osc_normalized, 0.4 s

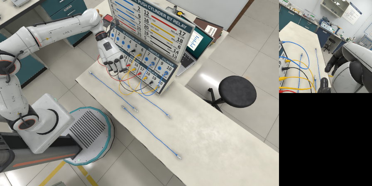R 623 -230 239, -5 -33 -94, -37 -87 32, 7, tips 25 46 155, 25 88 157, 9 61 105, -14 57 94, -31 55 85. Base. Camera 399 -587 892, 24 26 -93, 65 -76 -5

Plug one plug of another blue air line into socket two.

[-0.170, -0.186, -0.095, 0.026, -0.125, -0.316, 0.90, 0.000, 0.000, 0.000, 0.000, 0.000, 0.000, 0.000, 0.000, 0.000, 0.000, 0.000, 0.000, 0.000, 0.000, 0.000, 0.000, 0.000, 0.000]
